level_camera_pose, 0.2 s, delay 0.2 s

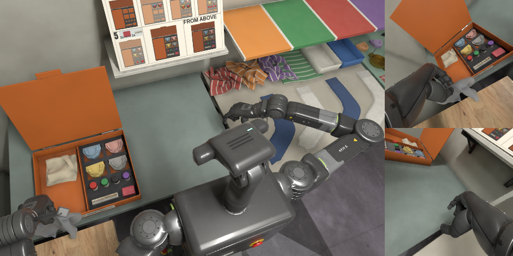R 233 964 597, -16 98 -7, -86 -11 49, 28, tips 15 17 124, 15 76 126, 6 43 74, -10 40 66, -22 40 59. L -370 881 189, 5 99 -15, 33 -16 -93, 1, tips 14 -40 123, 21 -56 125, 5 -56 125, -13 -51 122, -28 -53 109. Base. Camera 1901, 6 86 51, 100 -7 0
R558741399484598493414489549028t500500500i500500500m500500500r500500500l500500500 L407720297505599485533484407001t500500500i500500500m500500500r500500500l500500500 B500500500

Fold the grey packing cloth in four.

Rl501500500 L408724297505599485533484407000t503485494i499509497m500505498r500499500l500499500
